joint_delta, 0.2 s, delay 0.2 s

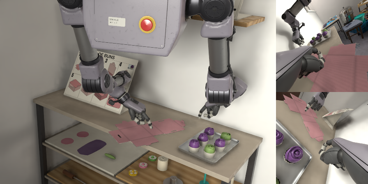R joints 17 7 69 40 -68 -84, 530 -252 65, 18 -9 -98, 35 94 -2, 0, tips 33 78 94, 26 110 121, 5 40 64, -11 38 58, -27 36 55. L joints 11 -5 68 42 -81 -96, 413 83 27, 0 -17 -98, 0 98 -17, 0, tips 33 -78 95, 26 -110 121, 5 -40 63, -11 -38 58, -27 -36 55. Torso joints 680. Base. Camera -990 -268 764, 90 23 -36, 27 -96 4

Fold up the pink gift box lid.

R501501499501500499500t500501500i500500500m500500500r500500500l500500501 L502499498499501500500t500500501i500500500m500500500r500500500l500500500 B466473589
